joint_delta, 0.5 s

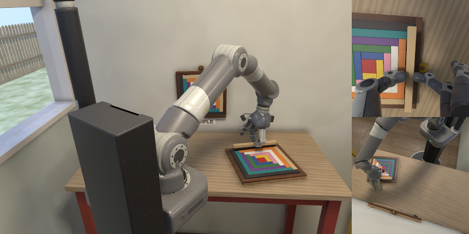R joints 2 55 2 71 -14 69 -70, 714 29 902, -9 12 -99, 67 74 2, 12, tips 0 -20 158, 30 106 171, 0 16 160, -30 105 171. Torso joints 806. Base. Camera -383 -481 1573, 66 63 -40, 67 -74 -6

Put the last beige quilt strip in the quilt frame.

R502508500487497502494488t500503499i500500500m500497498r500500500 B500500500
